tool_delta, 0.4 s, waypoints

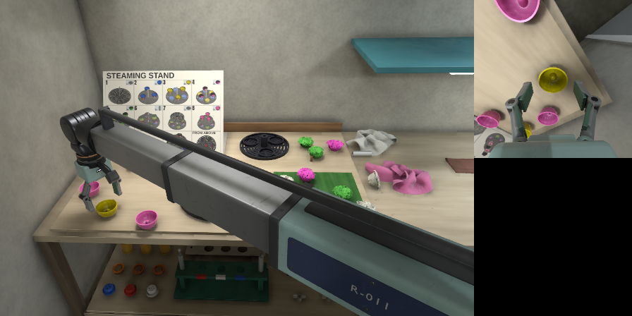R -379 595 718, 0 100 0, -63 0 -78, 73. Base. Camera 1456, -1 55 84, 100 3 0

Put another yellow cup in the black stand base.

R502501525500500500500 B500500500
